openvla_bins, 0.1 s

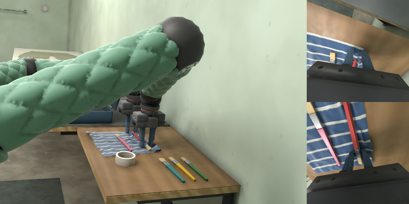R -27 155 1278, -10 96 24, 90 -1 43, 25. L -89 114 1416, -11 96 24, 90 -1 43, 24. Camera 476, 11 -96 -24

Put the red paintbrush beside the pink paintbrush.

128 128 128 129 129 126 47 128 128 128 128 128 128 57
